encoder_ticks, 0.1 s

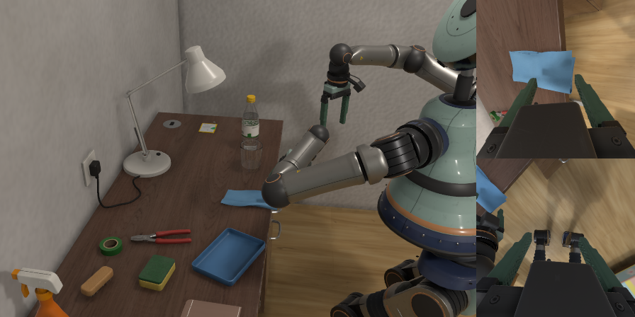R joints 103 2 -83 80 -79 99 -101, 408 49 230, 0 0 -100, 0 -100 0, 80. L joints 54 48 -68 123 39 -108 17, 425 260 53, 35 35 -87, -63 -60 -49, 64. Torso joints 265. Camera -561 1172 950, 68 -52 -51, -60 -80 1
3215,2072,1102,2958,1153,3177,904,80,2667,2594,1269,3443,2494,825,2237,64,265

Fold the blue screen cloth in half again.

3215,2072,1102,2958,1152,3177,905,80,2642,2543,1160,3462,2305,771,2310,64,265
